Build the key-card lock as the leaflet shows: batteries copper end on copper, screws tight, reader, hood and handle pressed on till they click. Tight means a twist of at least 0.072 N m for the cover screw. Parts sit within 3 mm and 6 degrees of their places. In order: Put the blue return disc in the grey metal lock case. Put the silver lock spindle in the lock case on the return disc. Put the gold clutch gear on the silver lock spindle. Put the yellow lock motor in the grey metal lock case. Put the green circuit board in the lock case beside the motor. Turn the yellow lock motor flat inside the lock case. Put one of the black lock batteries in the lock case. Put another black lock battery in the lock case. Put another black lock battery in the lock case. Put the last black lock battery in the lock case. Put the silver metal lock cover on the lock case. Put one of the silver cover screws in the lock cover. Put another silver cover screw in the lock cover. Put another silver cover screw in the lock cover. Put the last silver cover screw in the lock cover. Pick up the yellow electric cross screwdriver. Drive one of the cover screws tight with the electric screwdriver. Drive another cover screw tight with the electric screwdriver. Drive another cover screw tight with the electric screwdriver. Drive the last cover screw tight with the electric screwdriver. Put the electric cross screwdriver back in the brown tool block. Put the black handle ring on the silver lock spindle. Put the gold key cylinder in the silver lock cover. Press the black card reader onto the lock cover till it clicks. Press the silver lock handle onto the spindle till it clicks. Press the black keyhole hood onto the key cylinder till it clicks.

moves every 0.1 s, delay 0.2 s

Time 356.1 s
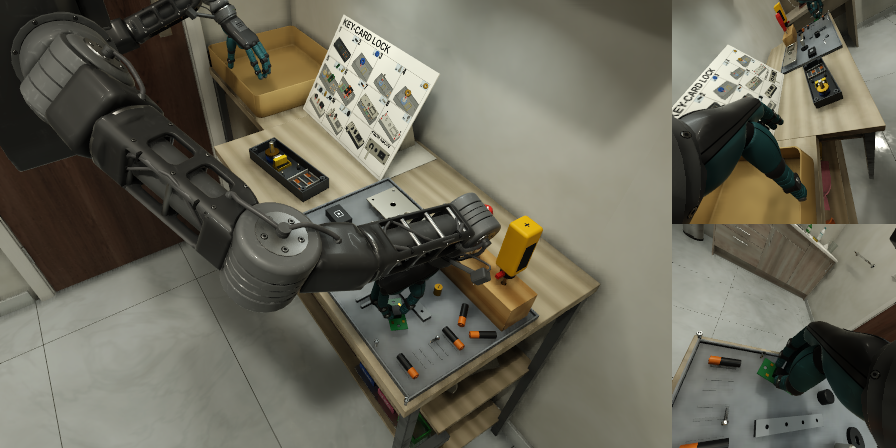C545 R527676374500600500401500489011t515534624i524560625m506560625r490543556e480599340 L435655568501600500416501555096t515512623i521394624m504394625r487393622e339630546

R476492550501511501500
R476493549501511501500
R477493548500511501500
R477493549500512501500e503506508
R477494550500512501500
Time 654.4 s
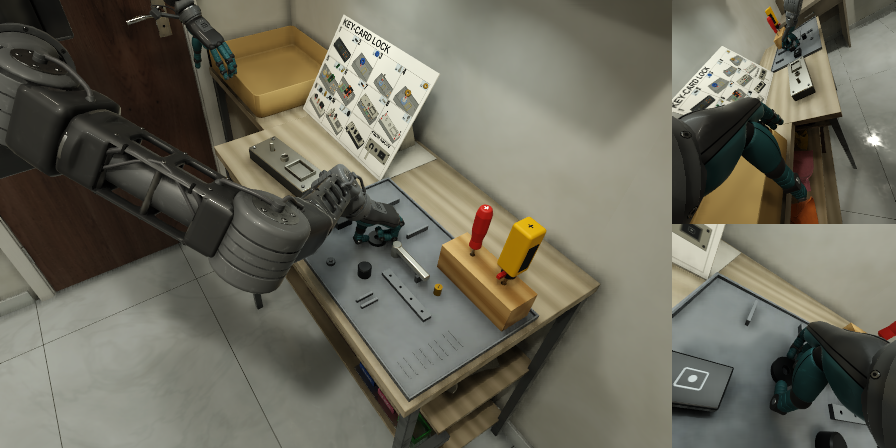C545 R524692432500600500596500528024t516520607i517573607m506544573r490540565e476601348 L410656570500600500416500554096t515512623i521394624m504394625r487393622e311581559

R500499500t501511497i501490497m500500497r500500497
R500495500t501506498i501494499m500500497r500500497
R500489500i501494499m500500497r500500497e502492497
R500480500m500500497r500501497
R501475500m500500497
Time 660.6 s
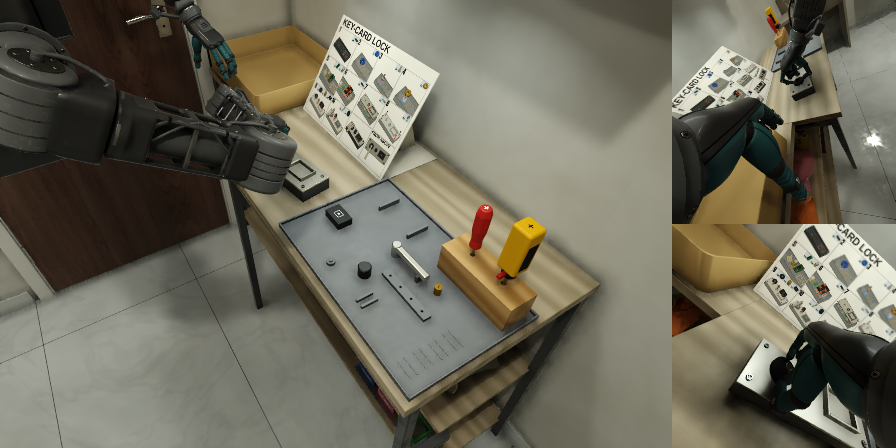C545 R458684509506600504577493564025t517519607i516574608m506545562r490543556e468615408 L410656570500600500416500554096t515512623i521394624m504394625r487393622e311581559

Rt500498500m500499506r500499505
Ri500501500m500500507r500499505
Rm500500506r500499505
Rm500500506r500499505
Rr500499504
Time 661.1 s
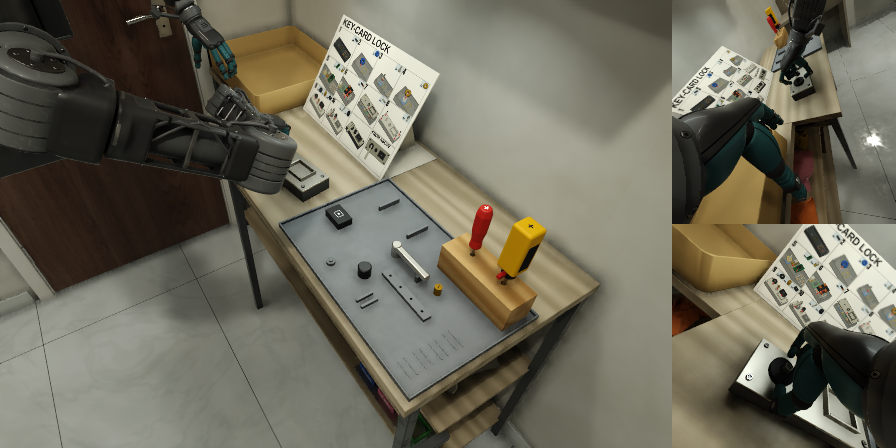C545 R458684509506600504577493564031t516515607i516578608m506544570r490542562e468615408 L410656570500600500416500554096t515512623i521394624m504394625r487393622e311581559

Rr500499502
hold
hold
R501482499
R504465496500501500500e513485495
R514463484500503500500e518482484
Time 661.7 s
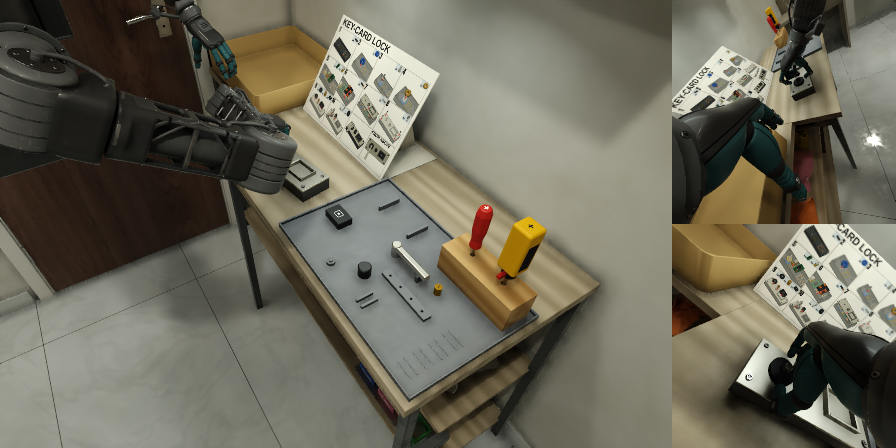C545 R458681508506600504577493564031t516515607i516578608m506544574r490540566e469614407 L410656570500600500416500554096t515512623i521394624m504394625r487393622e311581559

R524473470500505500500e519486471
R531482461500506501500e518488462
R534487458499507501500e516489459
R536491457499508501500e513489457
R535494456499508501500e510490456
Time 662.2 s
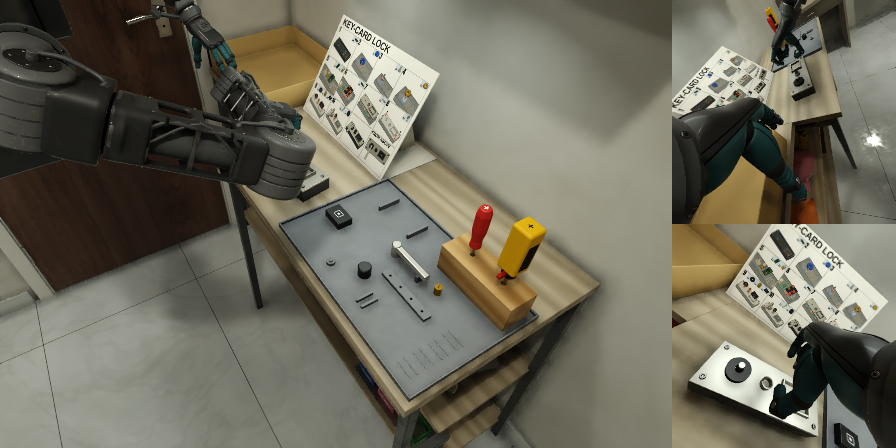C545 R471668493506600503582493557031t516515607i516578608m506544574r490540566e478607392 L410656570500600500416500554096t515512623i521394624m504394625r487393622e311581559

R535496456499507501500e507490456
R536497456499507501500e504489457
R536497456499508501500e502487457
R536497455500508501500e499487458
R535498455500508501500e497487459
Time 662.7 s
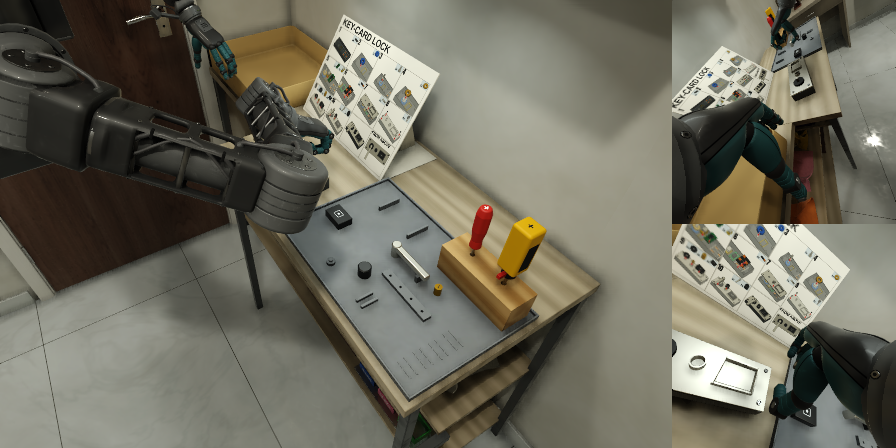C545 R490665470504600502589495545031t516515607i516578608m506544574r490540566e481601369 L410656571501600500416500554096t515512623i521394624m504394625r487393622e311581559

R534498454499508501500
R532498454499507500500
R532499453500507500500
R530500451500508501500
R529500451500508501500e488484466
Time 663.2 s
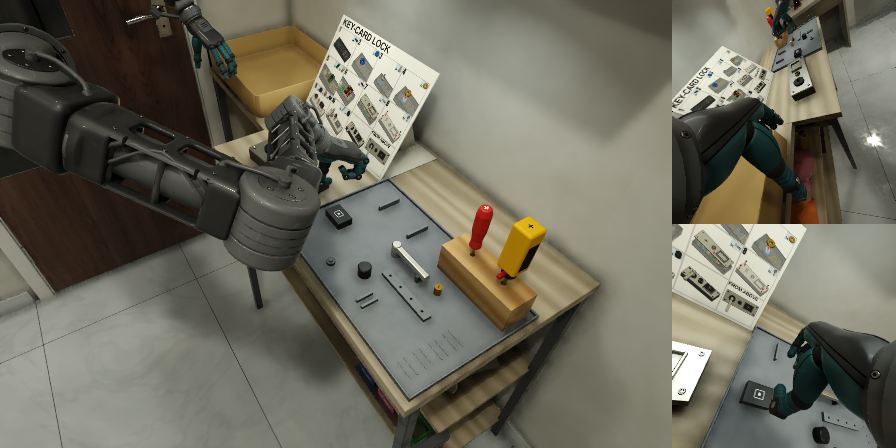C545 R509664443503600501595496531031t516515607i516578608m506544574r490540566e478594348 L410656570500600500416500554096t515512623i521394624m504394625r487393622e311581559

R528500451500508501500e488482469
R528500450499508501500
R528501450499508501500
R528501451500508501500
R531503453500507500500
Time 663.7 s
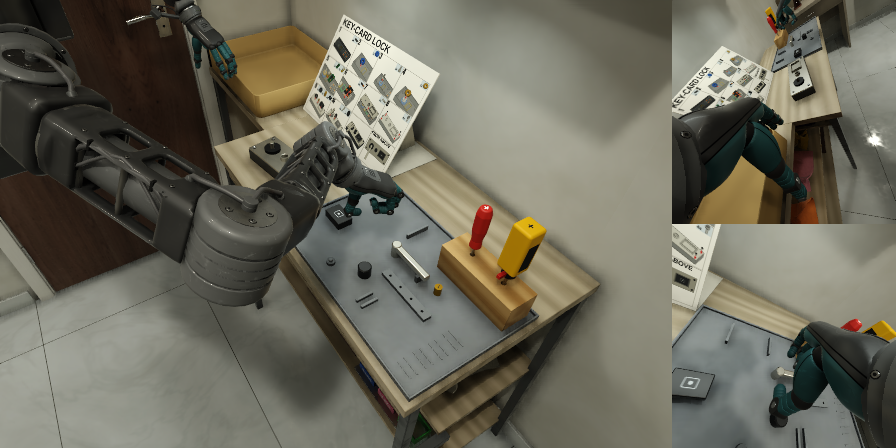C545 R522664419502600500598498519031t516515607i516578608m506544574r490540566e471587331 L410656570500600500416500554096t515512623i521394624m504394625r487393622e311581559

R535505457500507500500
R540507465500507501500
R544509472500506501500
R539509481500505500500
R530508486499504499500
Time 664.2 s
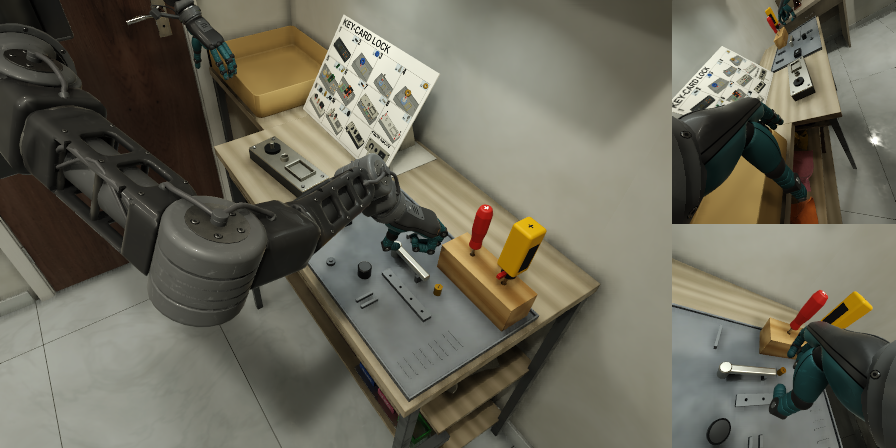C545 R541667398500600500600500506031t516515607i516578608m506544574r490540566e468585327 L410656570500600500416500554096t515512623i521394624m504394625r487393622e311581559

R518505492
R510503496500501500500
R504501499
hold
R500500500
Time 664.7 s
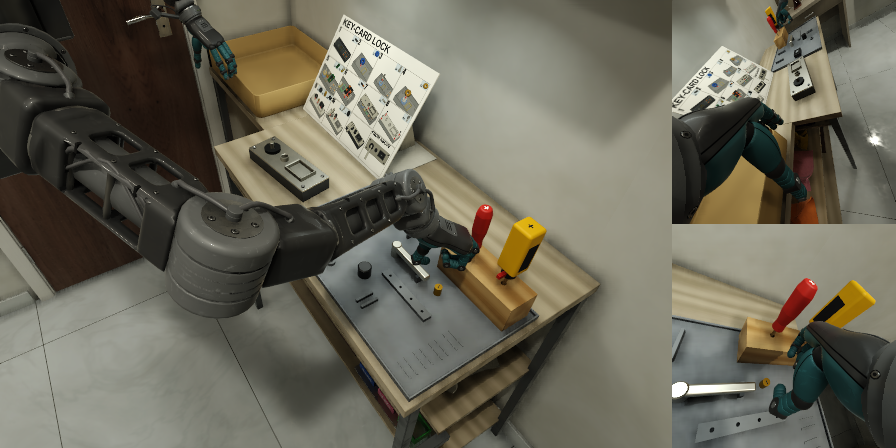C545 R551669394500600500600500502031t516515607i516578608m506544574r490540566e470586330 L410656570500600500416500554096t515512623i521394624m504394625r487393622e311581559

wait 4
Rt500500501i500501502m500500501
Rt501496508i500507510m499501512
Rt502488514i502517516m498514535
Rt498479514i505521513m499537546
Rt499479507i507517505m501557535
Rt499487502m502546515
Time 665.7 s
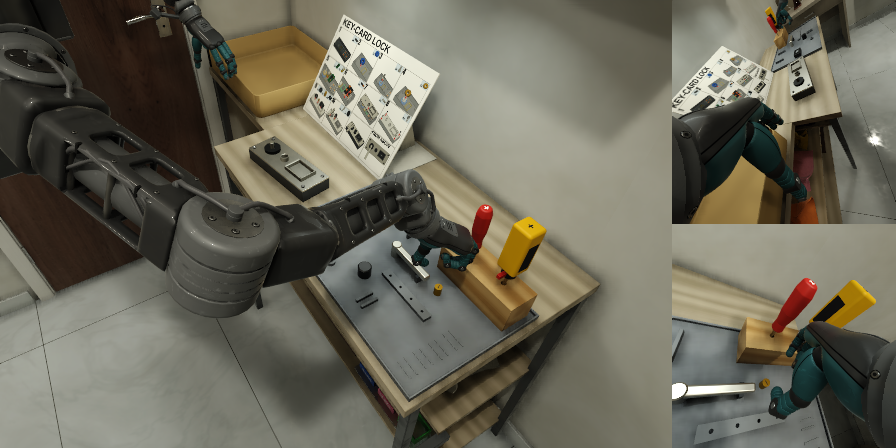C545 R551669394500600500600500502050t518507619i517593622m505550601r490540566e470587330 L410656570500600500416500554096t515512623i521394624m504394625r487393622e311581559

Rt499495500i503504500m502527502
Rt499497500
hold
hold
hold
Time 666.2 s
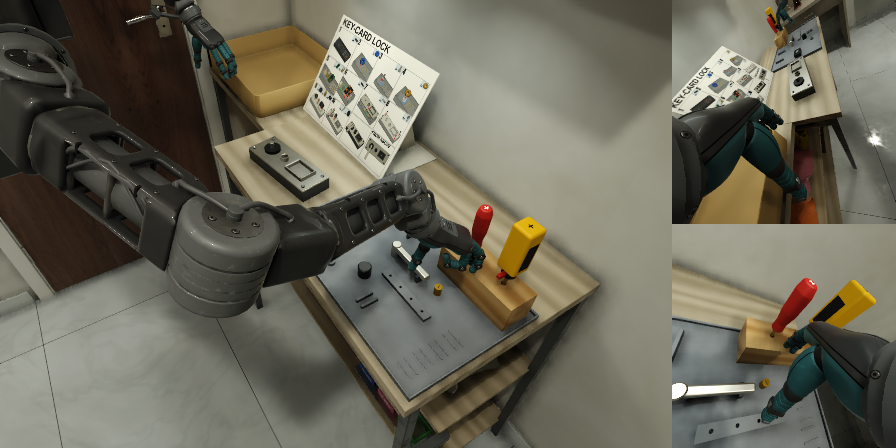C545 R551669394500600500600500502096t515489623i524606624m507606626r490540566e470587330 L410656570500600500416500554096t515512623i521394624m504394625r487393622e311581559

R500506500t500514502i500488502m500492500e502498502
R500512500t500518502i500484502m500488500
R501514500t500515501i500487501m500489500
R500516499t500511500i500490500m500489500
R496522499t500512500i500489500m500488500
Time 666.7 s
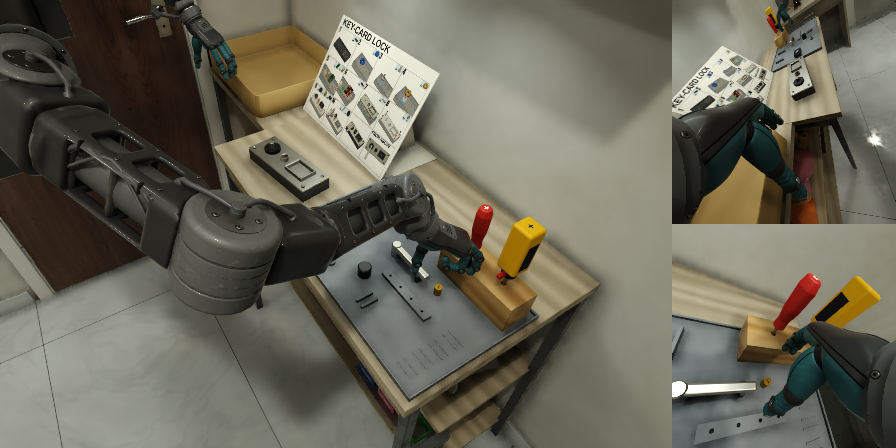C545 R552671394501600500600499502079t515502625i523595626m507597626r490540566e471587331 L410656570500600500416500554096t515512623i521394624m504394625r487393622e311581559

R494527499t500514500i500488500m500488500
R491532498t500512500i501487501m500488500
R489538498497500506500t500509500i501486501m500488500
R486545498t500504499i501487501m500487499
R482551498t500502500i500489502m500494500
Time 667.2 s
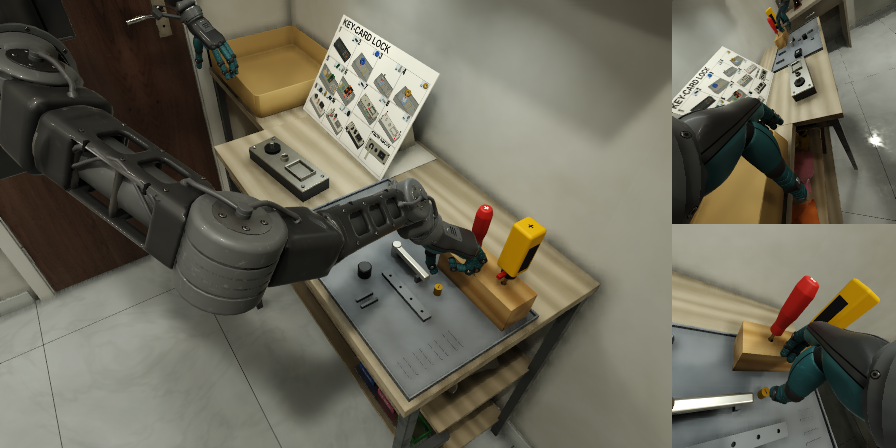C545 R556672394508600502600492501041t515521625i523579624m507576626r490540566e471588332 L412656570501600500416501554096t515512623i521394624m504394625r487393622e311581559

R478552498t500503500m500496500
R474552498i501500503
R490506502500500501500t500497500i501502504m500508501 L491500502
Rm500510502
R494507503i501502503m500506501
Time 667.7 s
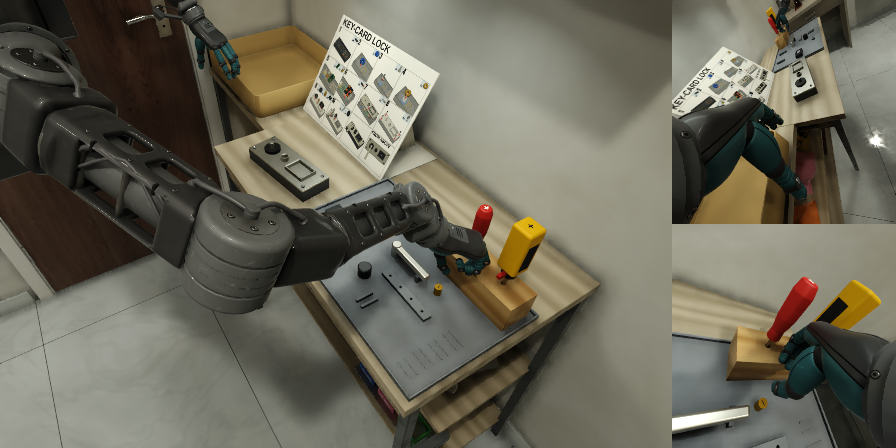C545 R559672394511599503599489501028t515525625i523570622m506566624r490540566e471589331 L413656570501600500416501554096t515512623i521394624m504394625r487393622e311582559

Ri501500501m500501500
Rm500499500
R495507501
Ri501503501m500499500
R496506500
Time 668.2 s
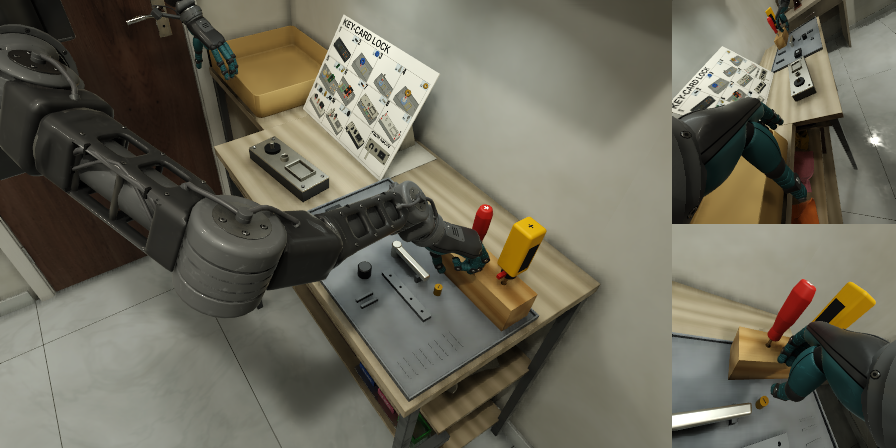C545 R557672395512599504599488500037t515521624i523572626m506574626r490540566e471589332 L411656570500600500416500554096t515512623i521394624m504394625r487393622e311582559

R496505500
R496504500i501502500
R497503500i501502500
R498502500
R498501500t500505500i500494500m500494500
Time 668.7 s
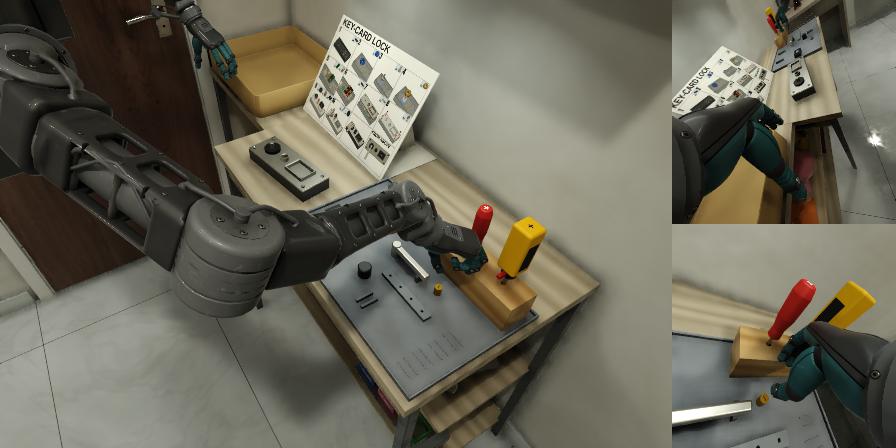C545 R557672394511599504599489501038t515521624i524574626m506573626r490540566e470589331 L411656570500600500416500554096t515512623i521394624m504394625r487393622e311582559

R497499500
R495497499500501502500t500502500i499496500m500498500
R493497498499502503500t500505499i499496499m500497499
R493498499498503504500t500501500m500499500
R493500499498504505500m500499500
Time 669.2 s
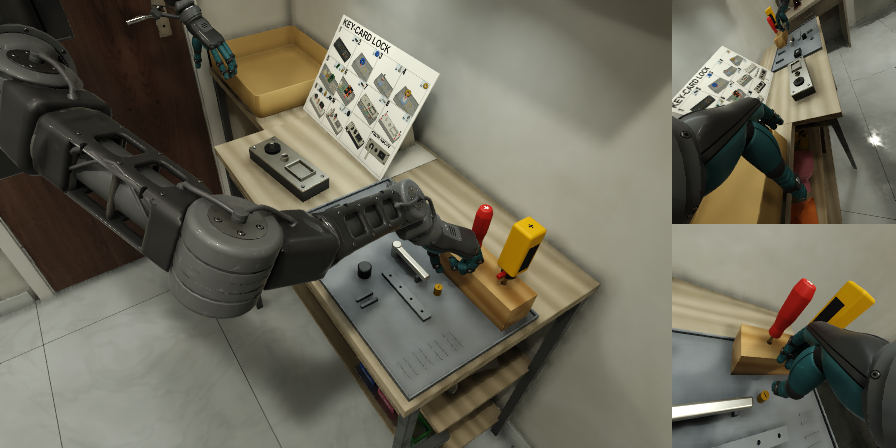C545 R555671394509600503600491500029t515525624i524570626m506568626r490540566e470588330 L410656570500600500416500554096t515512623i521394624m504394625r487393622e311582559

R493502500498504506500
R493505499498503505500
R495507500498502504500
R497509500499501502500
R499509500
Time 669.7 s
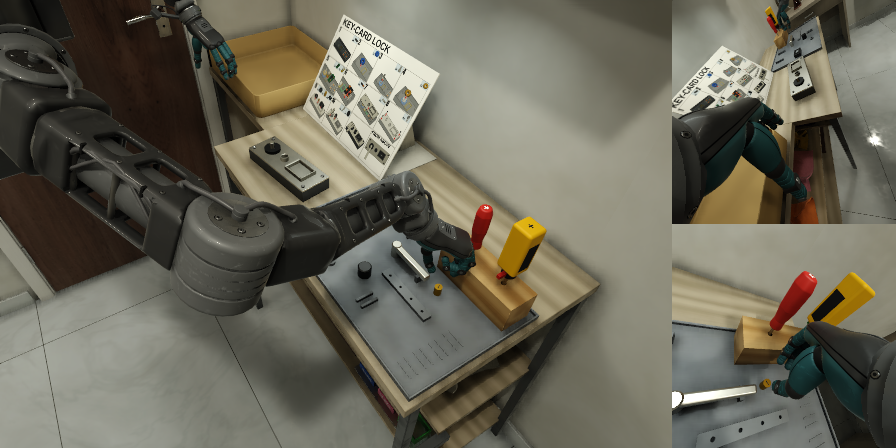C545 R551672393500600499600499494026t515526624i523567625m506567625r490540566e471588332 L410656570500600500416500554096t515512623i521394624m504394625r487393622e311582559

R500506499
hold
hold
hold
hold
hold
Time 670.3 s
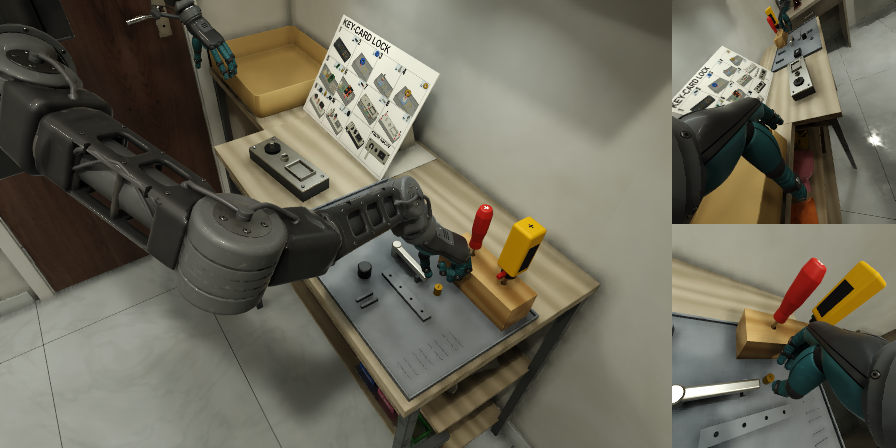C545 R550675393499600499600501494026t515526624i523567625m506567625r490540566e471589332 L410656570500600500416500554096t515512623i521394624m504394625r487393622e311582559

hold
R501513500
R501525501
R500527501e504508510
R501521501
R501512500
R500506500
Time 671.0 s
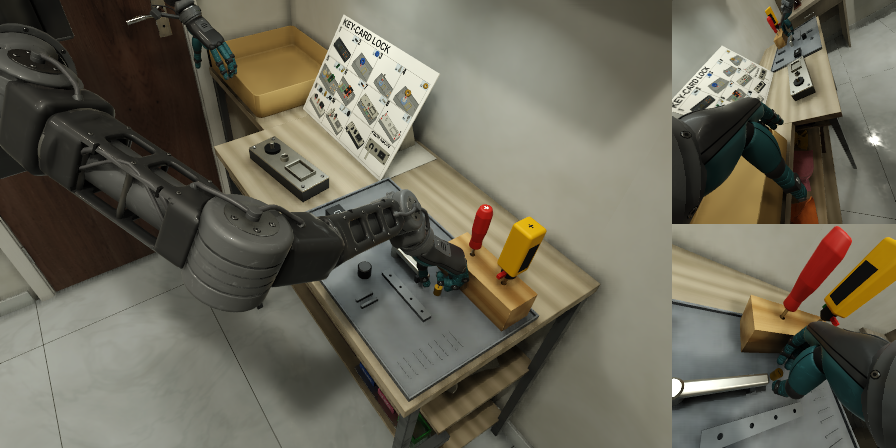C545 R551685394499600499600501494026t515526624i523567625m506567625r490540566e473592336 L410656570500600500416500554096t515512623i521394624m504394625r487393622e311581559

R500502500
hold
R500500500
Rt500505500i500496500m500495500
hold
Rt500505500i500496500m500494500
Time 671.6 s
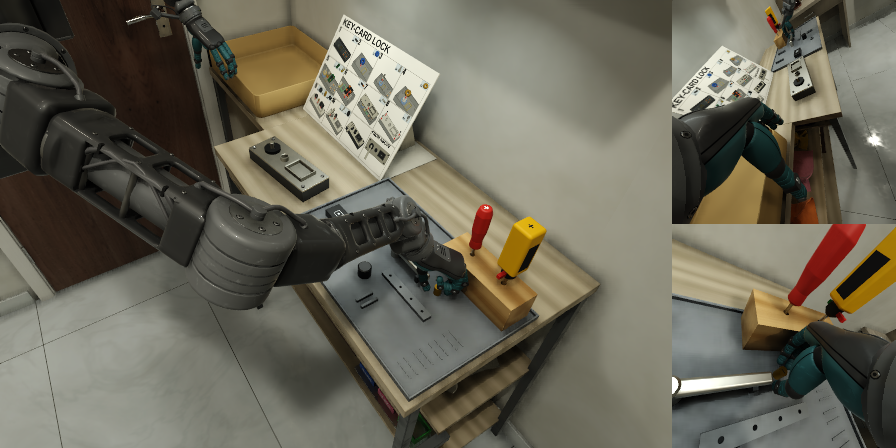C545 R551686394499600499600501493024t515527624i523566625m506566626r490540566e473593337 L410656570500600500416500554096t515512623i521394624m504394625r487393622e311582559

Rt500504500i500496500m500494500
Rt500504500i500496500m500494500
Rt500505500i500496500m500494500
Rt499500500i500496500m500499499
Rt500502499i500499500m500498499
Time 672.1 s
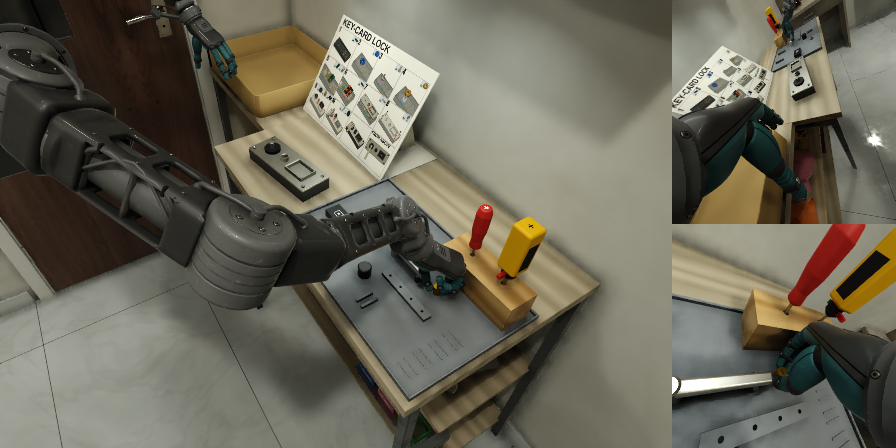C545 R551686394499600499600501493011t515533625i523560625m506558626r490540566e473593337 L410656570500600500416500554096t515512623i521394624m504394625r487393622e311582559

Rt501508498i500498499m500496498r500500499
Rt501514496i499496498m500493497r500500497
Rt501511497m500494498
Rr500500497
R500499500r500500497
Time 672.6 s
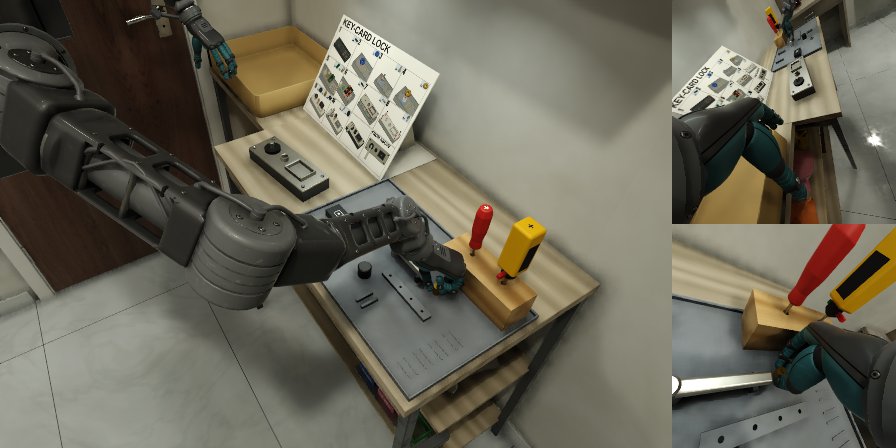C545 R551686394499600499600501493008t515535624i524559625m507557626r490540564e473593337 L410656570500600500416500554096t515512623i521394624m504394625r487393622e311582559

R500496500m499494497
R500491500r500500497
R500484500
R500478500r500501497
R501475500
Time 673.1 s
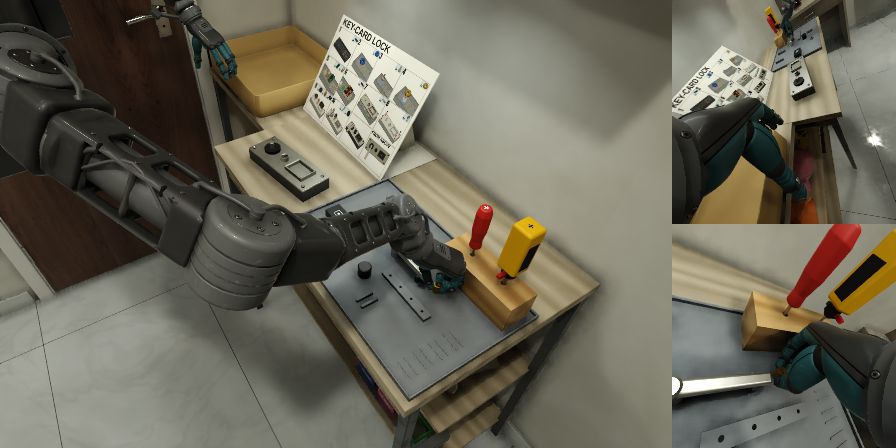C545 R551684394499600499600501493008t516535624i523559625m506556626r490540559e472592335 L410656570500600500416500554096t515512623i521394624m504394625r487393622e311582559

R501475500
R500480500r500501499
R500487500
R500494500
R500498500
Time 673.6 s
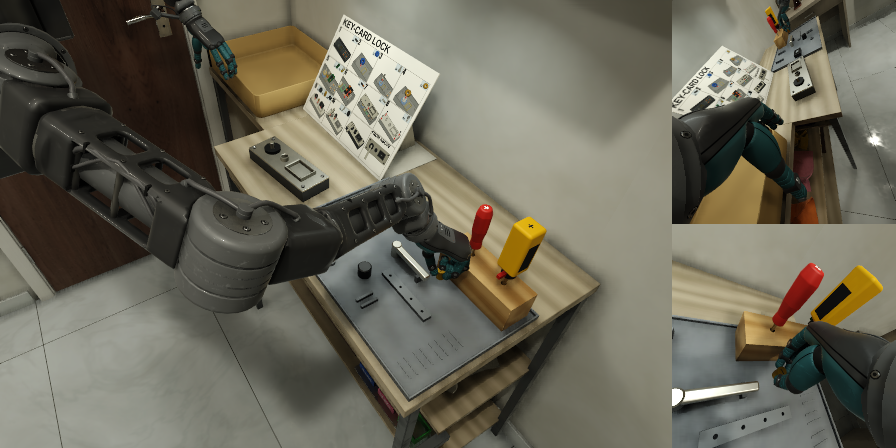C545 R551672394500600499600500494008t516535624i523559625m506556626r490542556e471588332 L410656570500600500416500554096t515512623i521394624m504394625r487393622e311582559

hold
hold
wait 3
R486497517501497500500
R472493534501493500500
R465492543500491500500e503499504
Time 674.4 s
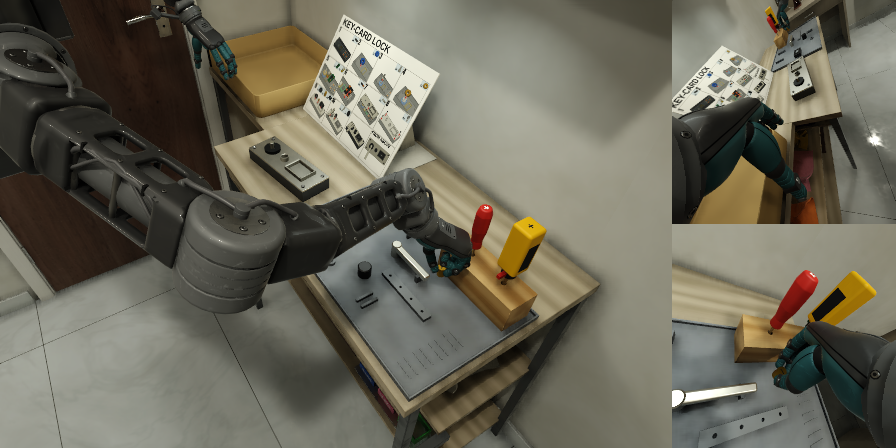C545 R549671396499600499600501495008t516535624i523559625m506556626r490542556e471588332 L411656570500600500416500554096t515512623i521394624m504394625r487393622e311582559

R466493543500491501500e505500507
R467493542500491501500e506503510
R466494542500491501500e506505511
R465495543501491501500e507506514
R465496542501491501500e508506516
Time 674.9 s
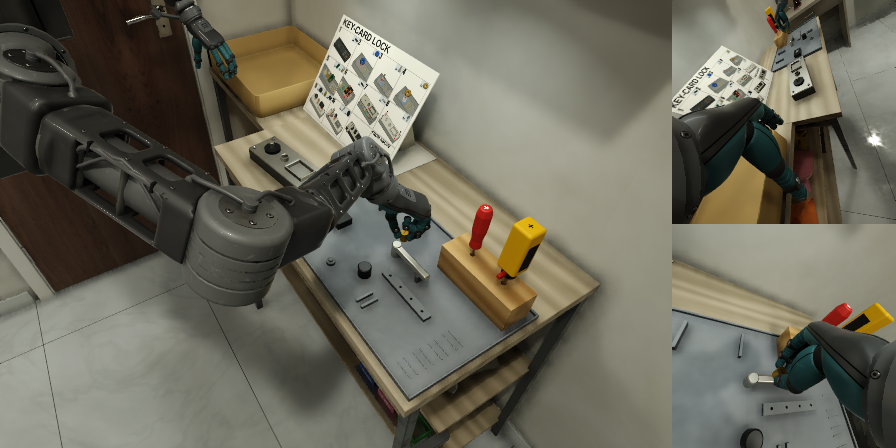C545 R529667421499600499599501513008t516535624i523559625m506556625r490542556e473589336 L410656570500600500416500554096t515512623i521394624m504394625r487393622e311582559

R466497542500491501500e509507519
R466498542500491501500e509508522
R466499543500491501500e509509524
R465501542501491501500e508510526
R465502542501491501500e508511529
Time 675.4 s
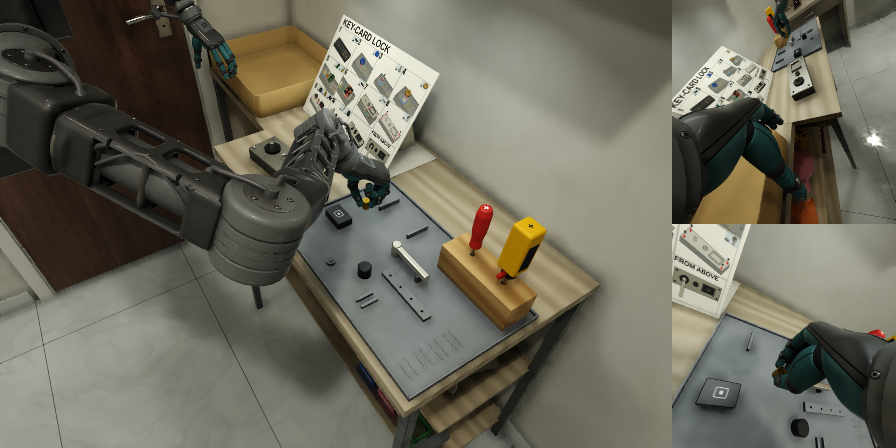C545 R513666441497600500596503527008t516535624i523559625m506556625r490542556e478593346 L411656570500600500416500554096t515512623i521394624m504394625r487393622e311581559

R466503542500491501500
R466503543500491501500
R466504542500491501500
R466506542500491501500e503511536
R466507541501491500500e501510538
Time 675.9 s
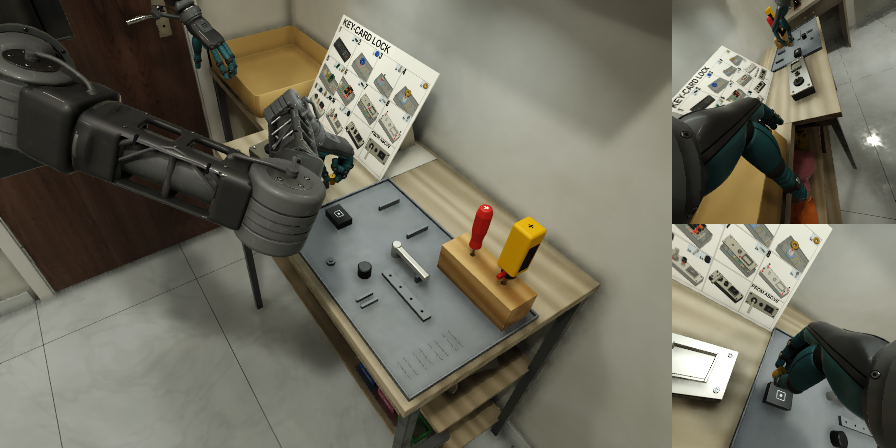C545 R493668466496600499590504544008t516535624i523559625m506556625r490542556e481600363 L410656570500600500416500554096t515512623i521394624m504394625r487393622e311582559

R466507542501491500500e499510539
R466509541500491501500e496511540
R466509542500491501500t500510497i499495499m500496499r500501499e494511540
R468509540500491501500e492511539
R473508533501493500500e492509532
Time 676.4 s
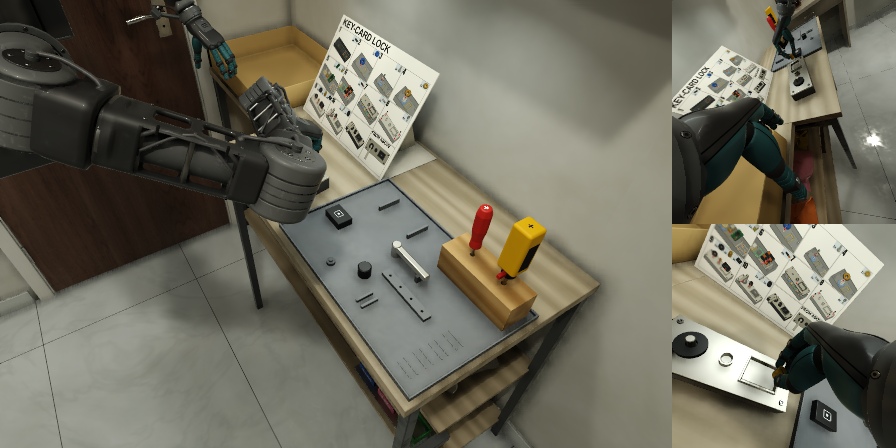C545 R477672486495600499582505557008t516535624i523560625m506556626r490542556e480605384 L410656570500600500416500554096t515512623i521394624m504394625r487393622e311581559

R481506523501495500500
R489503514500497500500
R494502508500498500500
hold
R499500501
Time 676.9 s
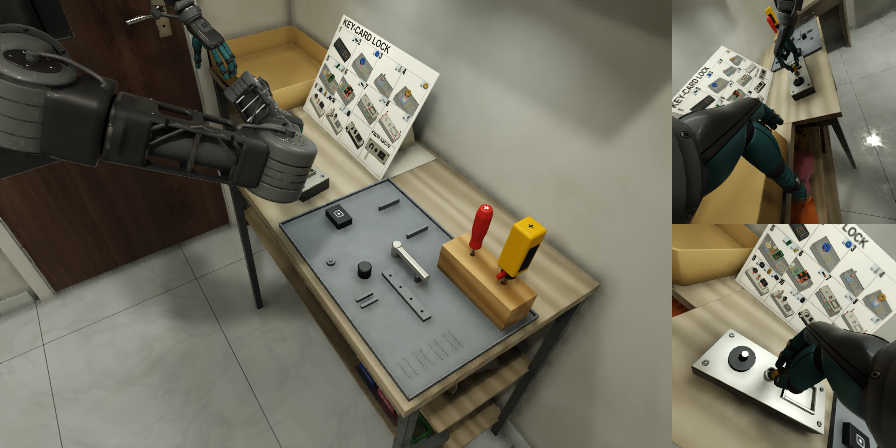C545 R467675497494600499577505564008t515535624i523560626m506557626r490543555e477608395 L410656570500600500416500554096t515512623i521394624m504394625r487393622e311582559

hold
hold
hold
Ri499494498m500495497
hold
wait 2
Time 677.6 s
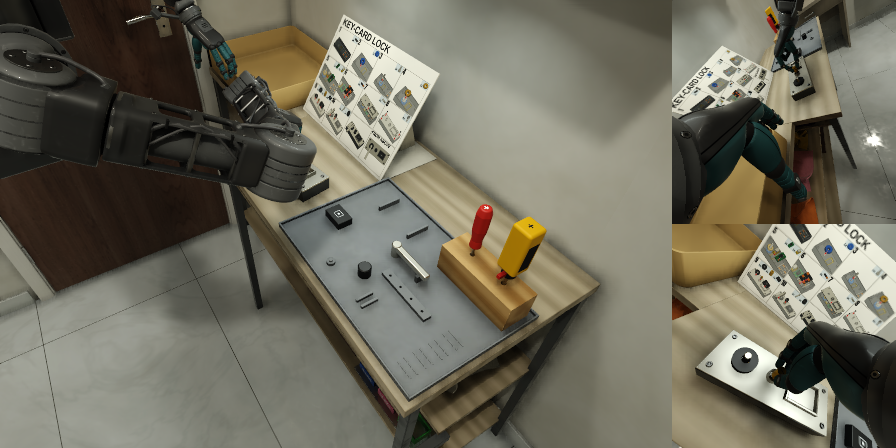C545 R467675497494600499577505564008t515535624i523559626m507556626r490543555e477608396 L410656570500600500416500554096t515512623i521394624m504394625r487393622e311582559

R500501500
R500501501
R500502501
R500505501
R500508500
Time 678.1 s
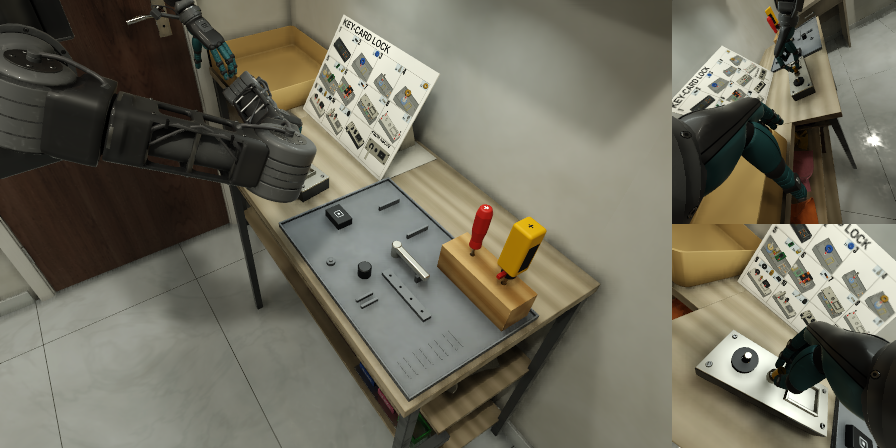C545 R467675498494600499577505564008t515535624i523559625m507557626r490543555e477608396 L410656570500600500416500554096t515512623i521394624m504394625r487393622e311582559

R499507500
hold
hold
hold
hold
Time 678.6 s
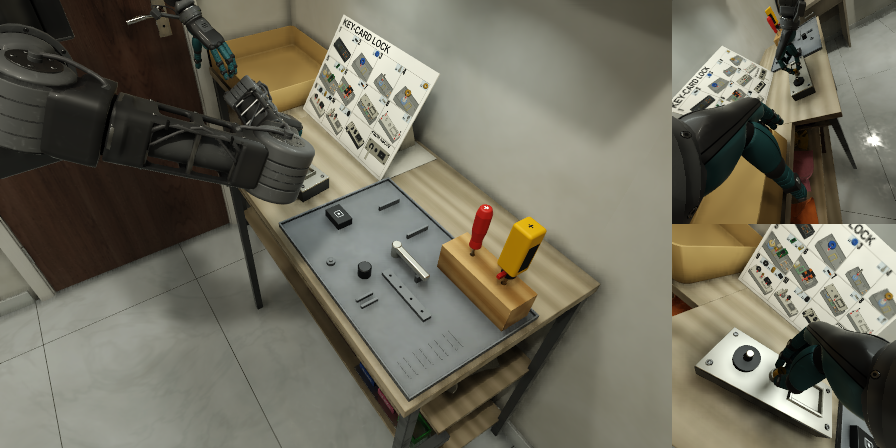C545 R467678498495600499577505564008t515535624i523559626m507557626r490543555e476610396 L411656570500600500416500554096t515512623i521394624m504394625r487393622e311582559

hold
R499501499
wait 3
Rt500505499i500497499m500497499
Rt500499500i500499500m500499500
Rt500498500i500502500m500502500
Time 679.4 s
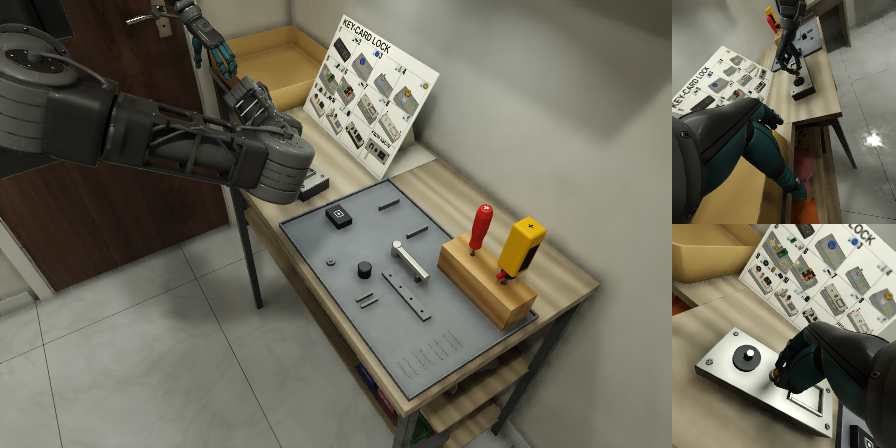C545 R467678498495600499577505564008t515535624i524559626m507557626r490543555e476610396 L411656570500600500416500554096t515512623i521394624m504394625r487393622e311582559

Rt500498500i499503500m500504500r500500501
Ri500502500m500505500r500499502
Rr500499503
R500491500i500499500r500498504
R501476499r500499505
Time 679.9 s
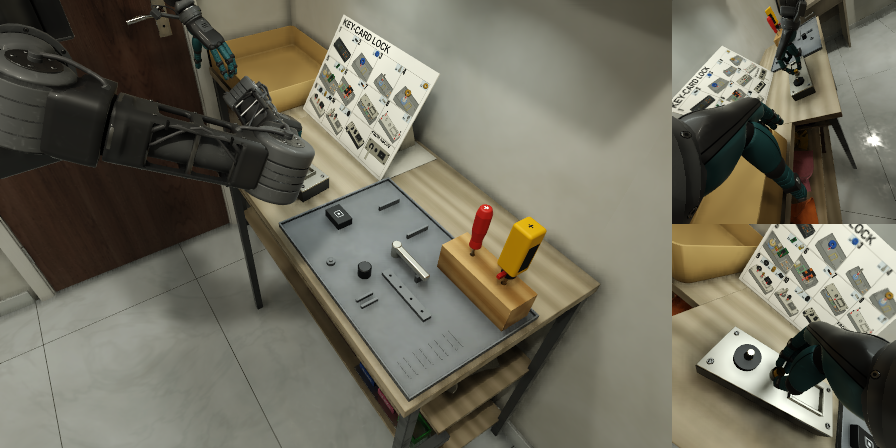C545 R467678497494600499577505564014t515532625i524562626m507561626r490542557e476610396 L410656570500600500416500554096t515512623i521394624m504394625r487393622e311582559

R507470491500501500500t500489500i500510500m500511500r500499505e510484490 L500500500
R516476478500502499500t500481500i500518500m500518500r500499504
R524487466500503498500t500484500r500499503
R527494460500504498500r500500502
R528499459501504499500e506490457
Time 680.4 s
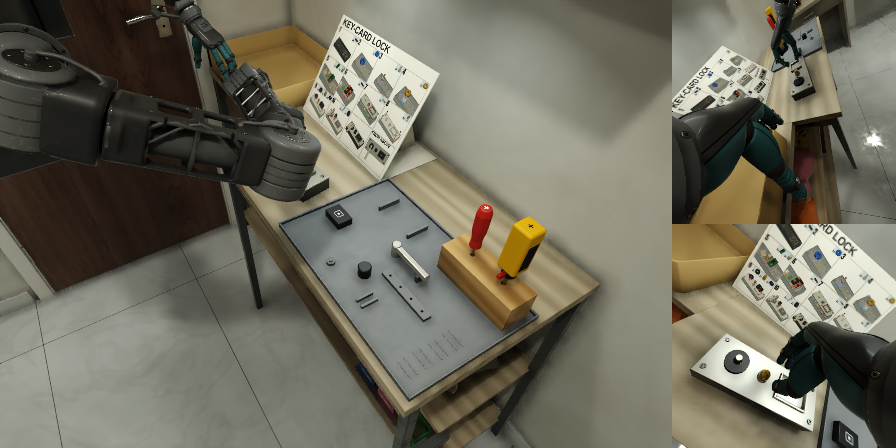C545 R471667492495600499578504563041t515519625i524575626m507575626r490540564e480604387 L411656571501600500416500554096t515512623i521394624m504394625r487393622e311582559

R529501459501504499500r500500501
R530504458500504498500
R529508458500504498500
R528511459500504498500
R528513460500504498500e494493465
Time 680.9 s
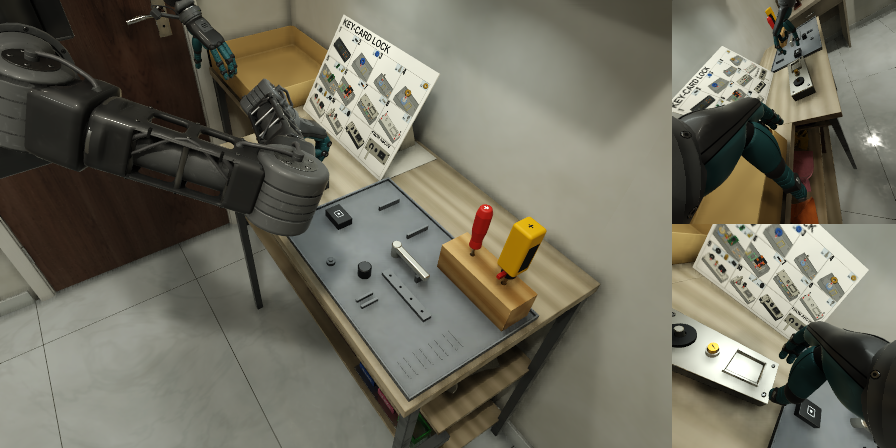C545 R488668467499600501583500556051t515514625i524580626m507580626r490540566e481600364 L410656570500600500416500554096t515512623i521394624m504394625r487393622e311581559

R525513464500503498500e494492470
R521512471500503499500e495493477
R514510479500502499500
R509506488
R504503494500501500500
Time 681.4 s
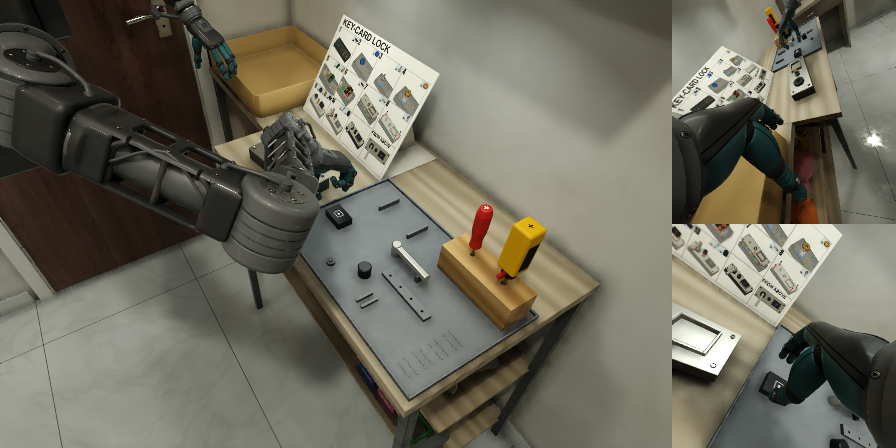C545 R499674451502600501586498552051t515514625i524580626m507580626r490540566e478597350 L410656570500600500416500554096t515512623i521394624m504394625r487393622e311582559

R502501497
hold
hold
hold
hold
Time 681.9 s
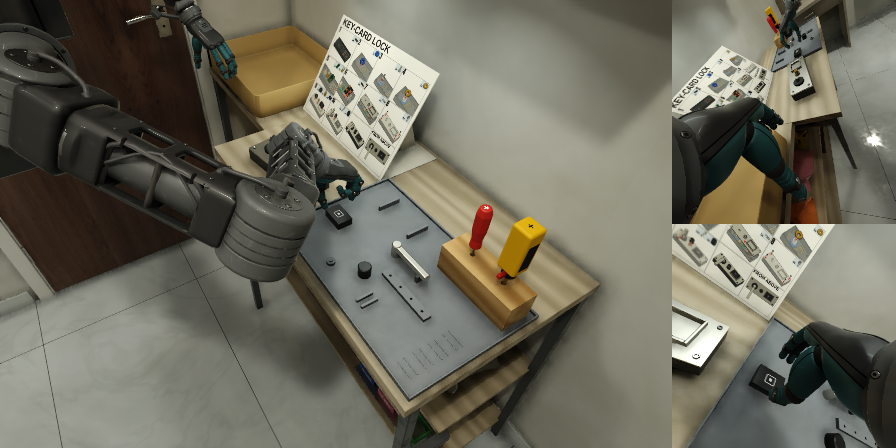C545 R501675448502600501586498551051t515514625i524580626m507580626r490540566e478597349 L410656570500600500416500554096t515512623i521394624m504394625r487393622e311582559

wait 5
R501500501
hold
hold
hold
R501513500500500499500
R502525500
R501527500
